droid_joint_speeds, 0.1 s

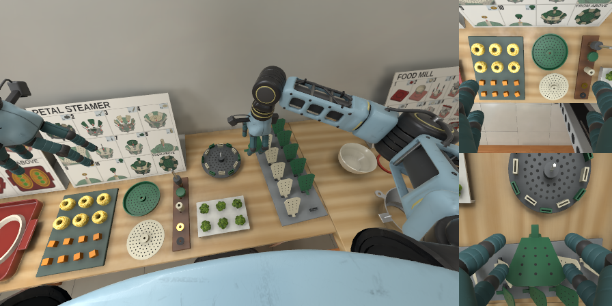R joints 65 43 -72 106 74 -92 58, 459 -140 160, 2 6 -100, 100 2 2, 59, tips 19 -38 131, 19 38 131, -19 38 131, -19 -38 131. L joints 102 82 -83 124 -78 105 -46, 368 323 322, 0 0 -100, 0 -100 0, 112, tips 19 66 131, 19 -66 131, -19 -66 131, -19 66 131. Torso joints 775. Base. Head -9 57. Camera 122 -10 641, 53 -8 -84, -15 -99 0

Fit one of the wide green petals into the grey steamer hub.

[-0.12, -0.31, -0.14, -0.37, -0.28, 0.15, 0.19, 0.47, 0.000, 0.000, 0.000, 0.000, 0.000, 0.000, 0.000, 0.000, 0.000, 0.000, 0.000, 0.000, 0.00, 0.00, 0.00, 0.00, 0.00, 0.00, 0.00, 0.00, 0.000, 0.000, 0.000, 0.000, 0.000, 0.000, 0.000, 0.000, 0.000, 0.000, 0.000, 0.000, 0.000, 0.000, 0.000, 0.00, 0.00, 0.00]
